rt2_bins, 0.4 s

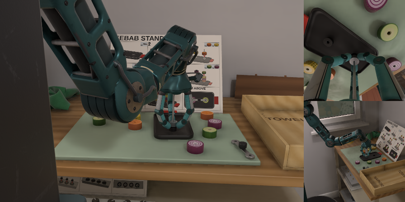R 529 -206 43, 0 0 -100, -99 -12 0, 20, tips 0 -18 152, 15 9 152, -16 9 152. Camera -232 -166 331, 96 3 -28, 3 -100 0

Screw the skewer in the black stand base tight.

0 128 128 128 128 128 121 217 128 120 132 140 136 134 116 134 133
